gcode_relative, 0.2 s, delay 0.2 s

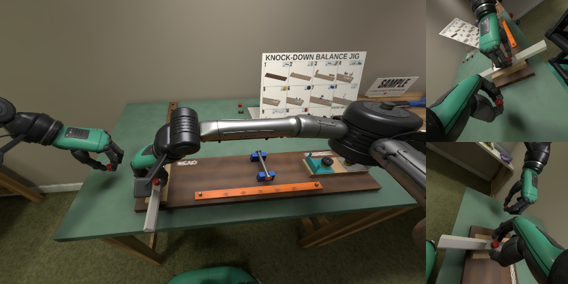R 368 122 70, 0 0 -100, 41 91 0, 23, tips 15 28 124, 24 66 125, 6 66 125, -10 40 64, -22 40 58. L 420 259 79, 0 -1 -100, -27 96 0, 9, tips 15 -34 124, 24 -57 125, 6 -60 125, -10 -43 56, -21 -42 51. Base. Head -5 38. Camera 144 -7 438, 70 -7 -72, -9 -100 1

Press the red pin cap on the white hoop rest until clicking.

T1 G91 G1 X0.1 Y0.0 Z3.4 A0.0 B0.0 C0.0 S23.2
T1 M100 (little) -0.4 -1.1 0.8
T2 G91 G1 X0.0 Y0.0 Z0.0 A0.0 B0.0 C0.0 S0.0
